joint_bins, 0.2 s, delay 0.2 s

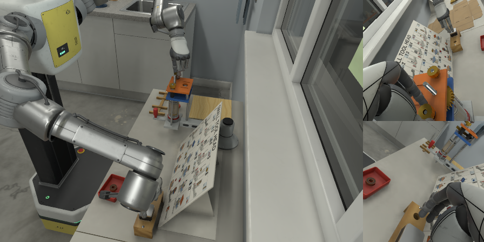R joints 67 69 -86 59 142 -73 -102, 619 -499 121, 0 0 -100, -2 100 0, 58, tips 13 14 134, 25 88 136, 7 88 135, -11 43 72. L joints 102 57 -104 122 73 -31 39, 595 40 293, 0 1 -100, -53 85 1, 11, tips 16 -32 133, 16 -69 136, 7 -49 67, -11 -47 60. Torso joints 727. Base. Camera 779 -954 816, -12 78 -61, 98 19 5

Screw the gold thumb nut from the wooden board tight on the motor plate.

128 128 128 128 128 128 128 144 128 128 128 128 128 128 128 128 128 128 128 128 98 120 177 100 180 77 31 0 128 128 128 128 129 128 128 128 128 128 128 128 128 128 128 128
